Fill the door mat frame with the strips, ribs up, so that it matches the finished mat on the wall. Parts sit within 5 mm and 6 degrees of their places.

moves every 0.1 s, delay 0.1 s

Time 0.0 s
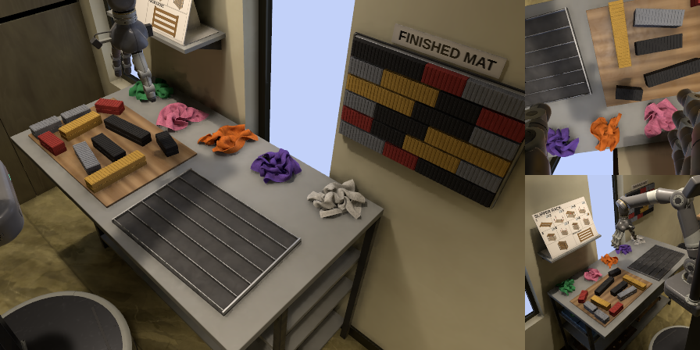C541 R411657533500600501445500584152t500408676i530590678m500590678r470590678e352566457

hold
B495500500
B484500500
B474500500
B475500500
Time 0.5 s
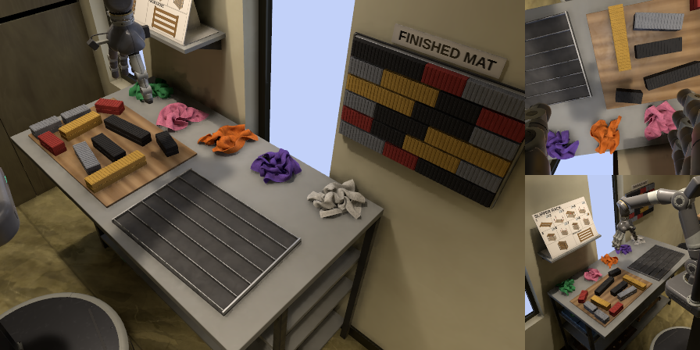C541 R408658531500600500446500584152t500408676i530590678m500590678r470590678e350566456

B486500500
hold
hold
hold
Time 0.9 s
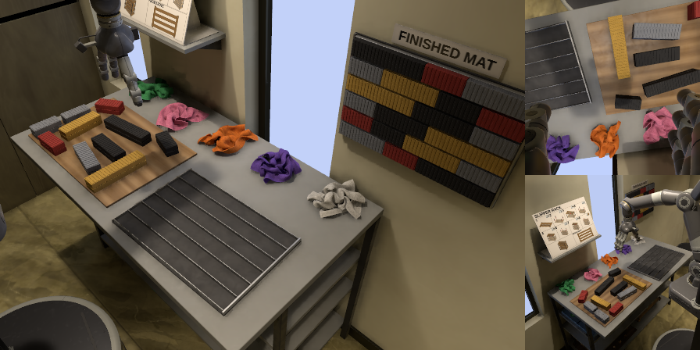C541 R403658528500600501445500584152t500408676i530590678m500590678r470590678e344566452

hold
hold
hold
hold
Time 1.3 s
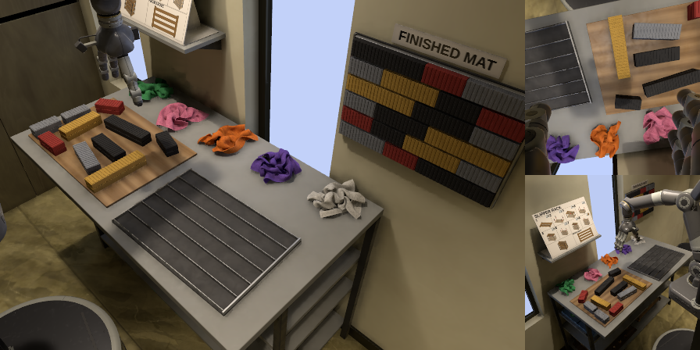C541 R403658528500600501445500584152t500408676i530590678m500590678r470590678e344566452

R498504503500504500500t500502500i500498500m500498500r500498500
R496510507501509500500t500510500i500489500m500489500r500489500
R493517512501513501500t500512500i500488500m500488500r500488500
R490523516501516501500t500510499i500489499m500489499r500489499
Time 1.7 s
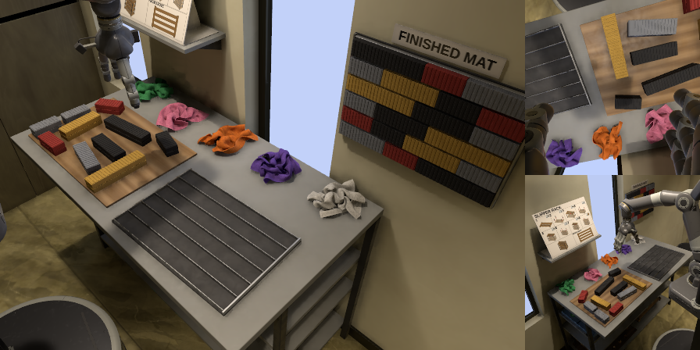C541 R402660530500600501454499589146t500414677i530583679m500583679r470583679e344566453

R488530522501517500500t500508499i500490499m500490499r500490499
R485534526501517500500t500507500i500489500m500489500r500489500
R485536526502516500500t500506500i500488500m500488500r500488500
R486535526502516500500t500507500i500488500m500488500r500488500
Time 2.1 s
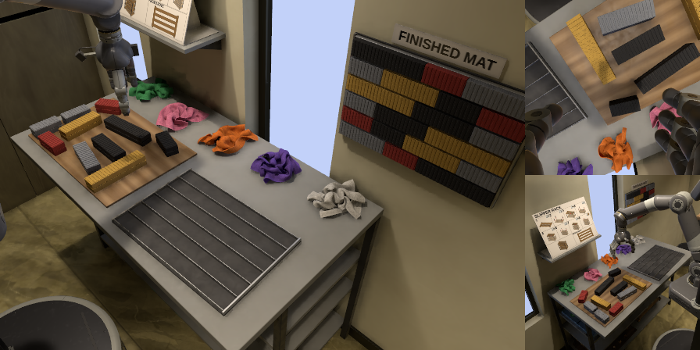C541 R396674540500600502478498598122t500424676i530569678m500569678r470569678e347569460

R485534526502517500500t500508500i500488500m500488500r500488500
R483535528503517500500t500508499i500488500m500488500r500488500
R483534529503517499500t500509499i500488500m500488500r500488500
R485533528502517499500t500510500i500488500m500488500r500488500
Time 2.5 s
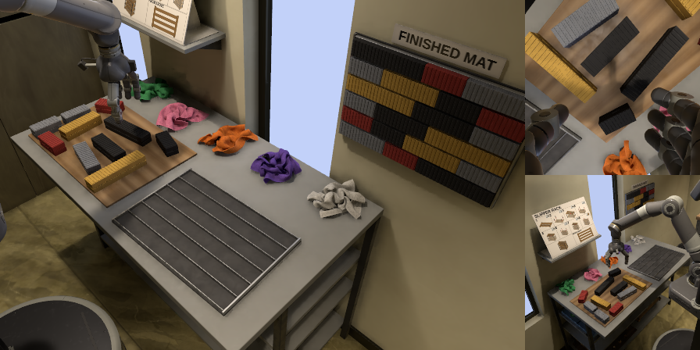C541 R389690553500600504505496600099t500432676i530555678m500555678r470555678e349575470

R485532529502516500500t500510500i500488500m500488500r500488500
R484532530502516500500t500511500i500495500m500495500r500495500
R483531531502517499500t500511500i500495500m500495500r500495500
R481528530502517499500t500511500i500497500m500497500r500497500
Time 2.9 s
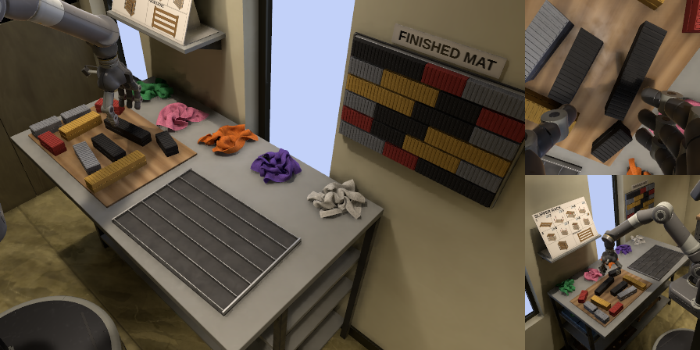C541 R383705566502600505531494595077t500443676i530544678m500544678r470544678e349583482

R483523528502516499500t500512500
R487518524502515499500t500502500i500498500m500498500r500498500
R490512518502512499500t500509499i500494499m500494499r500494499
R493506512502509499500t500501500i500499500m500499500r500499500
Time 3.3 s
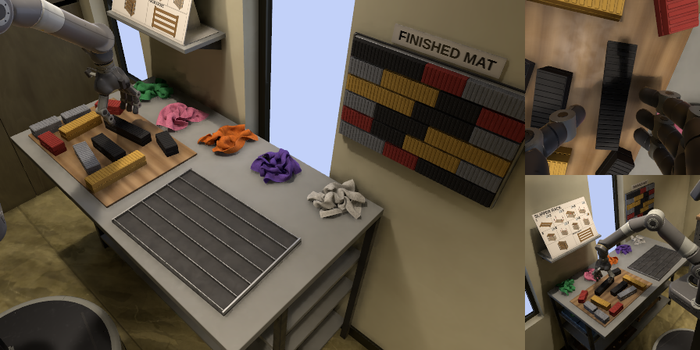C541 R376715578504600506553493585065t500453676i530541678m500541678r470541678e346591494

R497501506t500510499i500496500m500496500r500496500
R500500502t500502500i500502500m500502500r500502500
Ri500502500m500502500r500502500
R500500500500500500500
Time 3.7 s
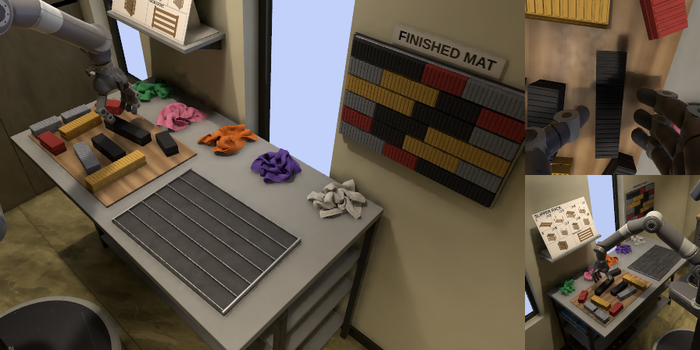C541 R375715580505600507557491581056t500459676i530538678m500538678r470538678e344593496

hold
R501501498
R507509494
R513517490
R511521492
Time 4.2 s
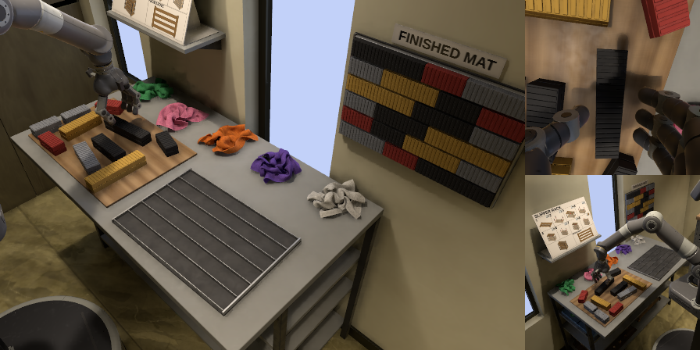C541 R376717579506600507557491581059t500458676i530540678m500540678r470540678e344593496

R505519497t500504500i500496500m500496500r500496500
R500512500t500512500i500488500m500488500r500488500
R500505500
R500501499t500503500i500499500m500499500r500499500
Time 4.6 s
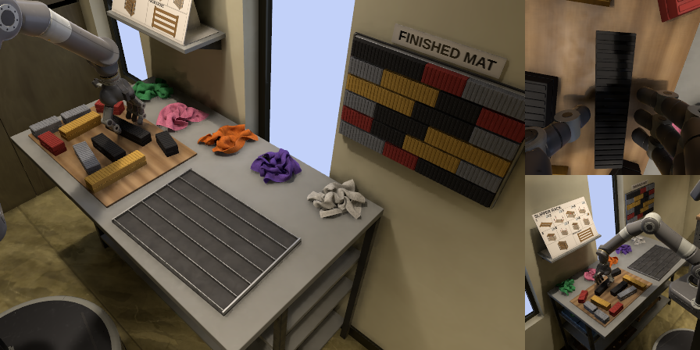C541 R379725577505600507557491581052t500461676i530536678m500536678r470536678e347596498

Rt500509498i500497499m500497499r500497499
Rt500518495i500492498m500492498r500492498
Rt500524492i500487497m500488497r500488497
R500499500t500521492m500488497r500488497
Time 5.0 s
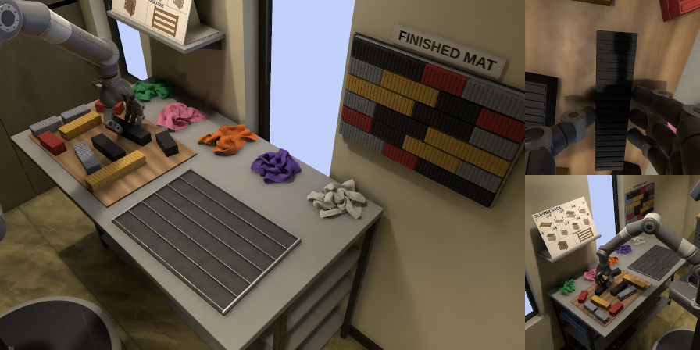C541 R379725577505600507557491581040t500468675i530532678m500532678r470532678e347596498

R500494501t500523492i500487497m500487497r500487497
R501487500
R507479495t500522493i500486497
R514476488
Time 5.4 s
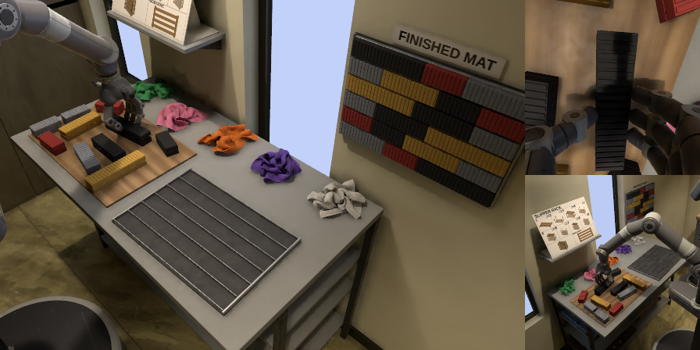C541 R379723577506600507557491581039t500469675i530531678m500531678r470531678e347595497

R526481477501501500500
R535489468501501499500
R538496464501501499500
R537499464502502499500
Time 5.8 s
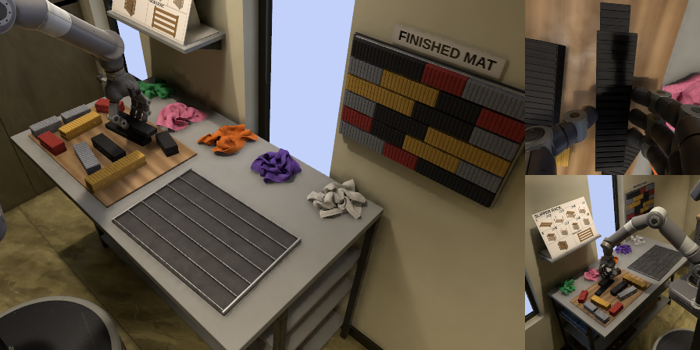C541 R390715568507599508558489581039t500469675i530531678m500531678r470531678e350588489

R538499466502502498500
R538498466502501498500
R538499466502502498500
R538501465502502498500
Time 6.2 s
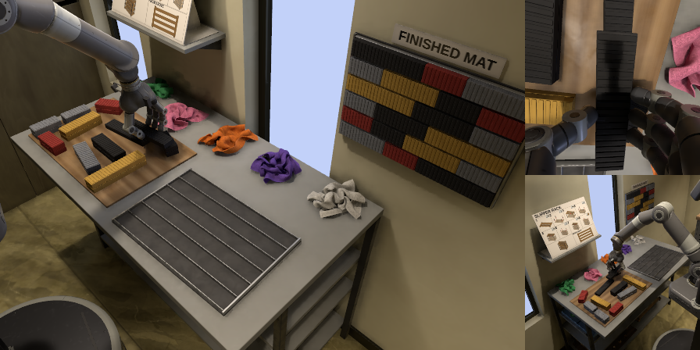C541 R406714552509599511559485579039t500469675i530531678m500531678r470531678e356584480

R537501465502501498500
R538499465502502498500
R538499464502502498500
R538500464502502498500
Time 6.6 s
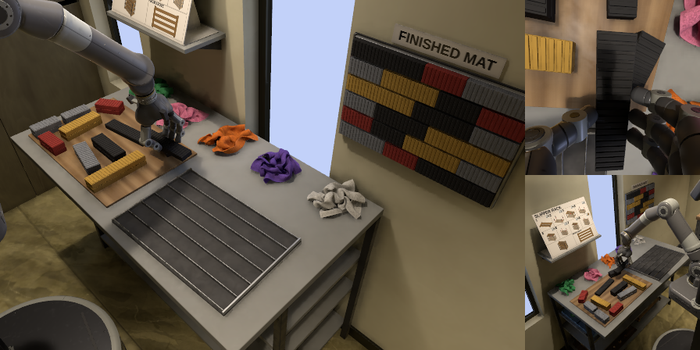C541 R424715536512598515561481577039t500469675i530531678m500531678r470531678e363582471

R539500463502502498500
R540500463502501498500
R539503463502501498500
R537507463502502498500
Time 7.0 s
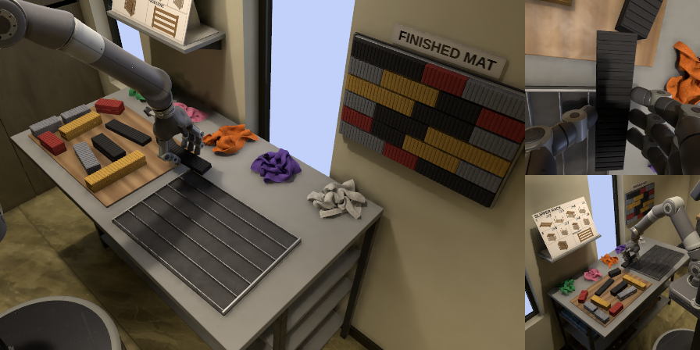C541 R441715520516597517562477575039t500469675i530531678m500531678r470531678e371583462

R532511469503502498500
R525514476
R517513484501501498500
R509510491501501498500
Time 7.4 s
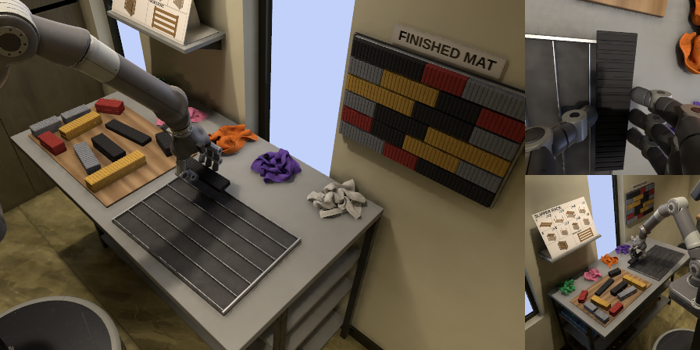C541 R455720506518596520563473573039t500469675i530531678m500531678r470531678e380587453

R503504496501501499500
R501501499
hold
hold
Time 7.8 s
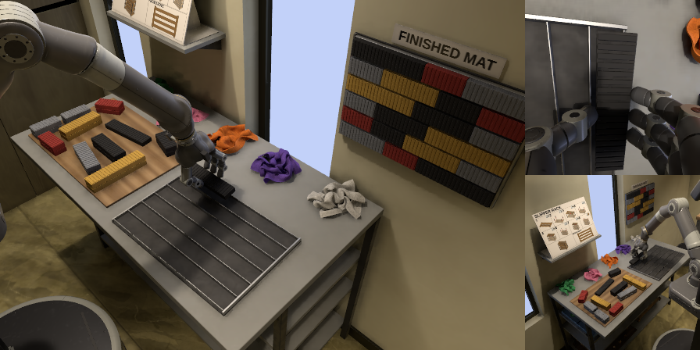C541 R458722504520596521564471571039t500469675i530531678m500531678r470531678e382588452

R499509500
R498518499
R498518500501499500500
R498512501
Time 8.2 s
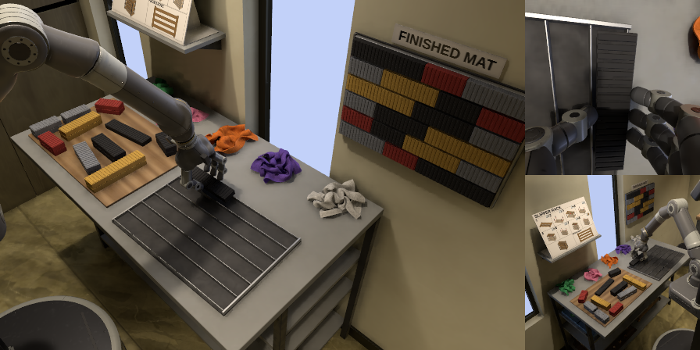C541 R457727504520596521564471572039t500469675i530531678m500531678r470531678e384590453

R496506500
R494502501
Rt500521493
hold
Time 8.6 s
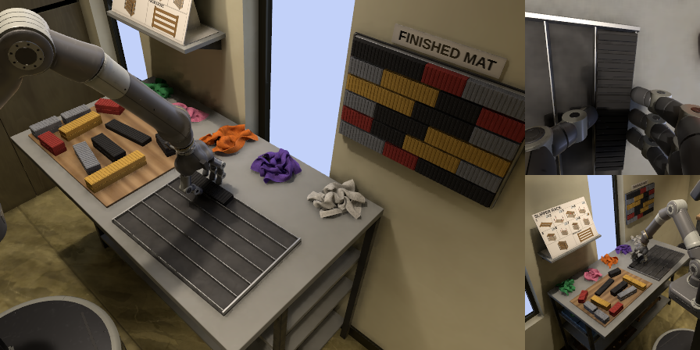C541 R456730504520596522563470572039t500469675i530531678m500531678r470531678e385592452

hold
R499500500t500511497i500493498m500493498r500494498
Rt500501500i500499500m500499500r500499500
R499500500t500498500i500502500m500502500r500501500
R499500500t500497500i500503500m500503500r500503500
Rt500497500i500504500m500504500r500504500
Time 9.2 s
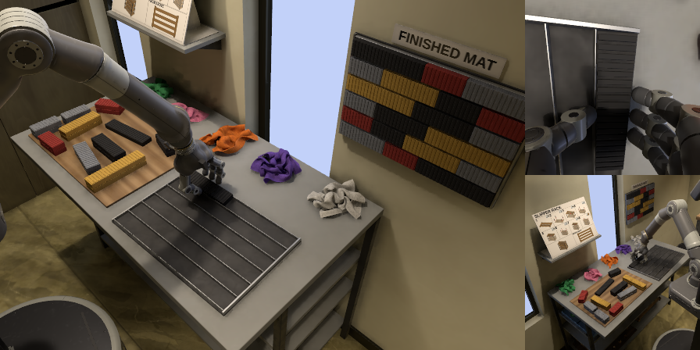C541 R456730504520596522563470572042t500467676i530533678m500533678r470532678e385592453

Rt500492500i500507500m500507500r500508500
Rt500492500r500506500
hold
Rt500494500r500502500
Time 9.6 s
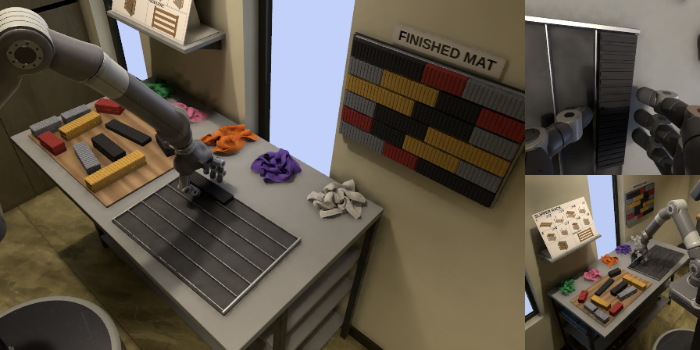C541 R456730504520596522563470572054t500461675i530539678m500539678r470539678e385592453

R500497500t500495501
R499491500t500494501m500501500
R498482502t500498501
R495472505499499500500
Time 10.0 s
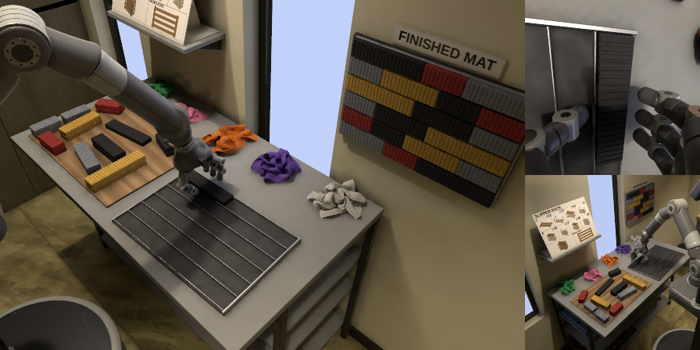C541 R455727504520596522563471572061t500456676i530540678m500540678r470540678e384590452

R487470514498497501500t500501500
R477476525498495501500
R469485535499495502500
R465492539499495502500
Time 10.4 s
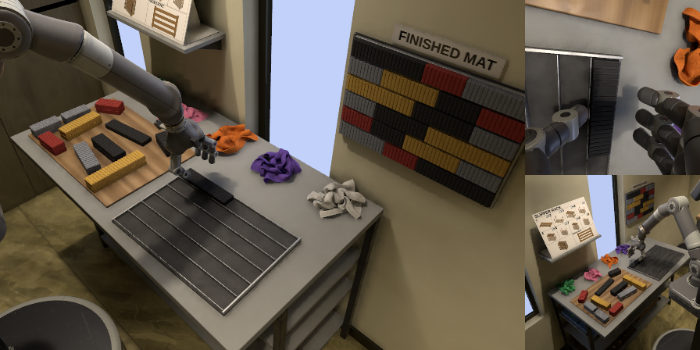C541 R448716513518596521559472576061t500456676i530540678m500540678r470540678e376584454

R465497538498495501500
R465499538498495501500
R465500538498495501500t500501500
R466501537498495501500
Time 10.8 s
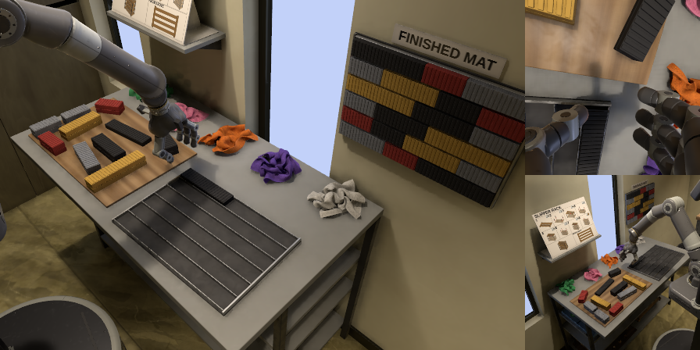C541 R432715530514597520554476581061t500456676i530540678m500540678r470540678e369582463

R466502538499495501500
R466501538499495501500
R465499538498495501500
R465499539498495501500
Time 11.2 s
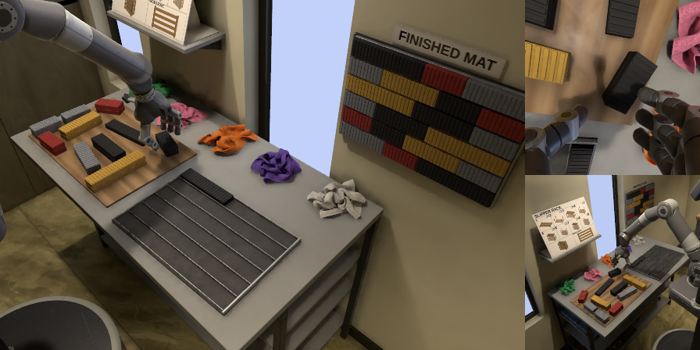C541 R417715547511598518548478585060t500457676i530540678m500540678r470540678e364584473

R464500539499495501500
R465500538499495501500
R465499537499496501500
R465500537498495501500
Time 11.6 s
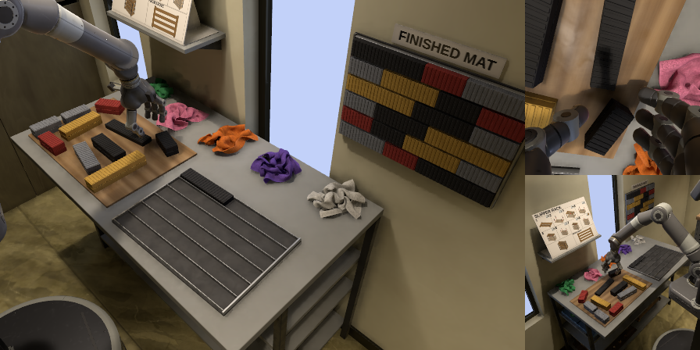C541 R401715564509598517542481589060t500457676i530540678m500540678r470540678e358587482

R465500537498495501500
R465500538499495501500
R466499539499495501500
R466499539499495501500
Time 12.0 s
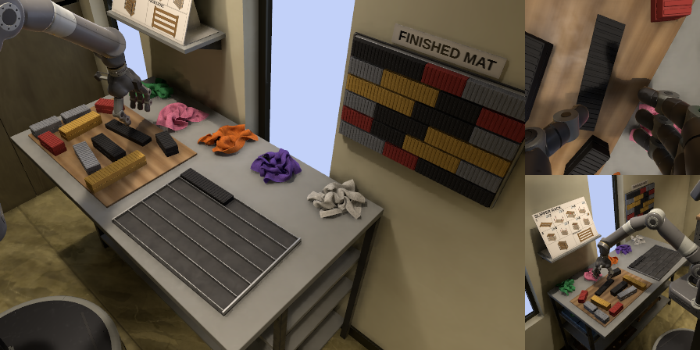C541 R385715581506599514535485592060t500457676i530540678m500540678r470540678e352592492

R465500538499495500500
R464500537499495500500
R464500537498495500500
R465500537498495501500
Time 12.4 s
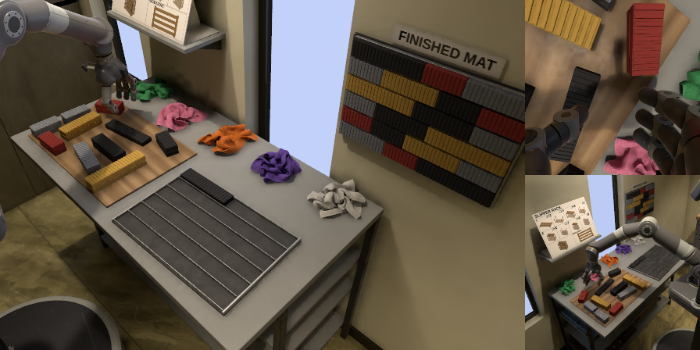C541 R369715598504599512528488595060t500457676i530540678m500540678r470540678e346601502

R468501534499495501500
R473502529499496500500
R479503523499496500500
R487503516500497500500
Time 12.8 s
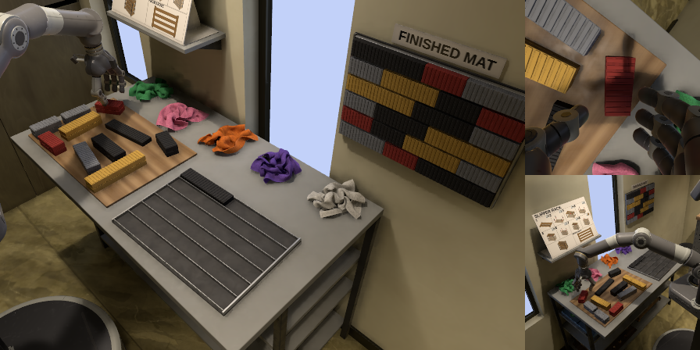C541 R356715613503600509522491597060t500457676i530540678m500540678r470540678e339614513

R493502509500498501500
hold
R499500501501500500500
hold
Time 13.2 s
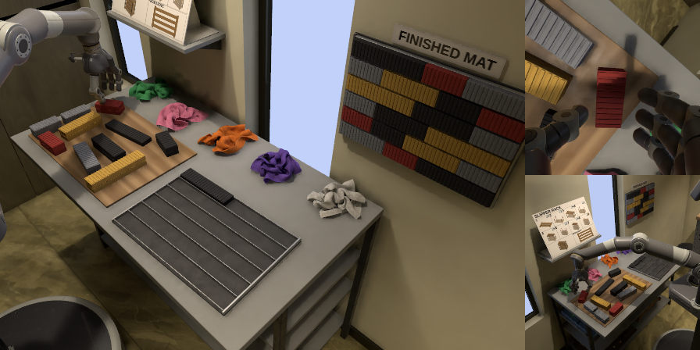C541 R353716616502600508519492598060t500457676i530540678m500540678r470540678e337621516

hold
R500509499500501500500
R500518499
R500521499
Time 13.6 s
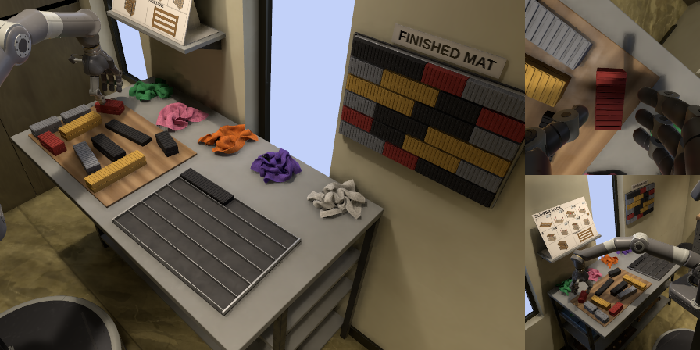C541 R353719616502600509520491598060t500457676i530540678m500540678r470540678e337621516

R500517499t500505500i500496500m500496500r500496500
R501511500t500513500i500488500m500488500r500488500
R501505500i500488500
Rt500504499i500498500m500499500r500499500
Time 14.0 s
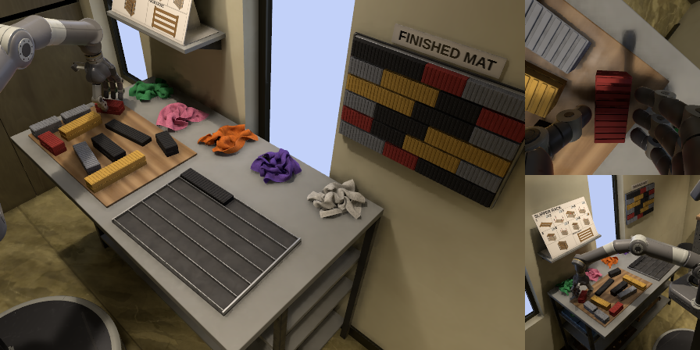C541 R353725616502600509520491598047t500463676i530533678m500534678r470534678e338624517

Rt500510497i500496499m500496499r500496499
R500500500t500518494i500491497m500492498r500492498
Rt500523492i500486496m500487497r500488497
R500499500r500488497
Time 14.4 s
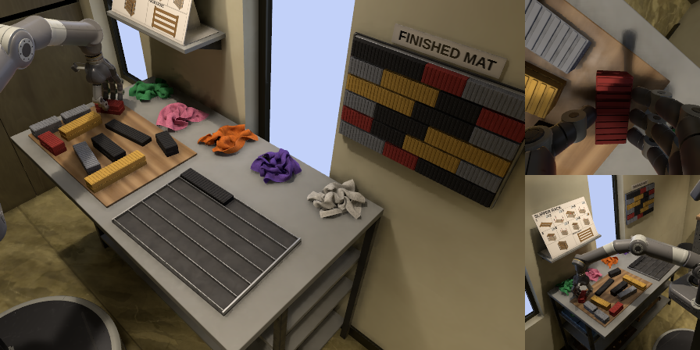C541 R353726616502600509520491598040t500468675i530531678m500531678r470531678e338624517

R500493500t500523493i500485497m500487497r500487497
R501486499
R505478494
R512475487500501500500i500486496
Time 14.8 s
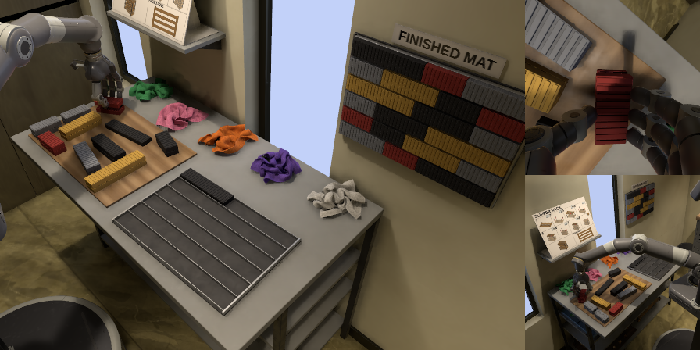C541 R354722615502600509520491598039t500468675i530531678m500531678r470531678e338623517

R522480476
R531489466500502500500t500521493i500487496m500488497r500488497
R536496462501503500500
R537499462501504500500
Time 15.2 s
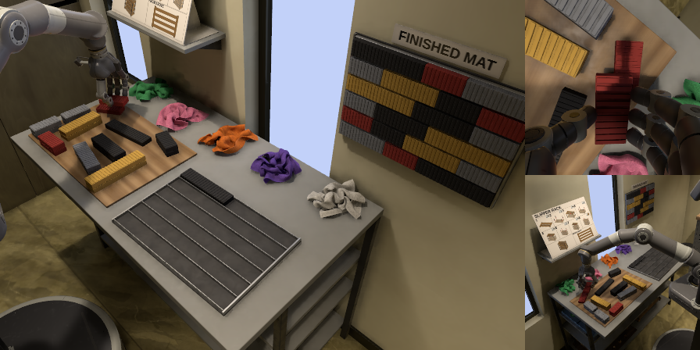C541 R365714604503599510522490597039t500468675i530530678m500531678r470530678e342609509

R537500463501505500500
R537501463501504500500
R537500463501504499500
R537499463501504499500
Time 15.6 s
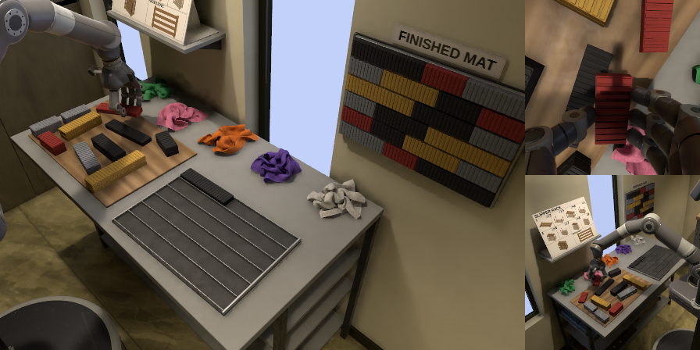C541 R381715587504599512528487595039t500468675i530530678m500531678r470530678e350598498

R536499463501504500500
R537500463501505500500
R539500463501505499500
R539500462501504499500
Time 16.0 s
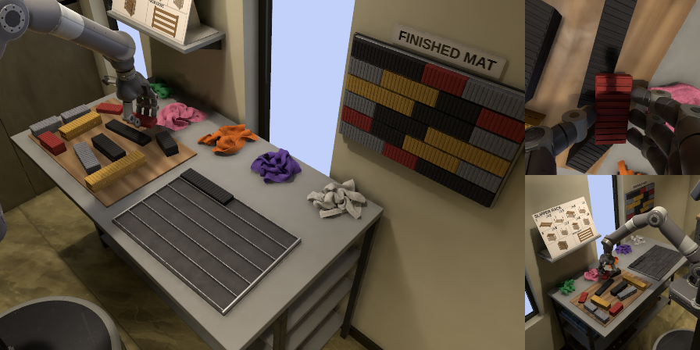C541 R398715570506599514535485592039t500468675i530530678m500531678r470530678e356591488

R537500460501504500500
R535500460501504500500
R536500461501504499500
R537500462501504499500
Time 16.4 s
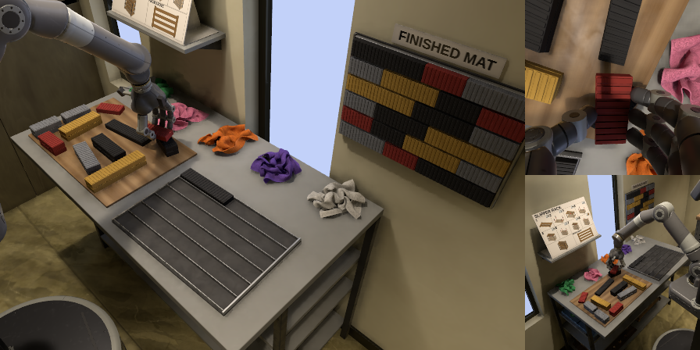C541 R414715553507598516540482590039t500468675i530530678m500531678r470530678e363587478

R537501462501504499500
R536500462501504499500
R536499463501505499500
R537499464502505499500
